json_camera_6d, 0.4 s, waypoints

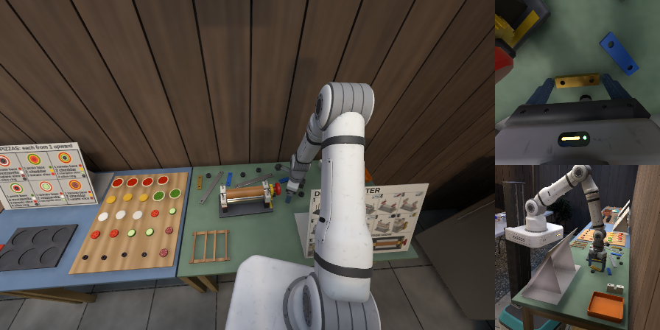R 214 134 927, 0 65 76, 40 -70 59, 98. Base. Camera 810, 0 -65 -76
{"arm": {"position": [0.214, 0.134, 0.927], "rotation": [-0.915, -0.307, 0.262, 0.403, -0.698, 0.592], "gripper": 0.098}, "base": [0.000, 0.000, 0.000]}

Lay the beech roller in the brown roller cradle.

{"arm": {"position": [0.188, 0.068, 0.839], "rotation": [-0.990, -0.108, 0.091, 0.141, -0.756, 0.639], "gripper": 0.098}, "base": [0.000, 0.000, 0.000]}
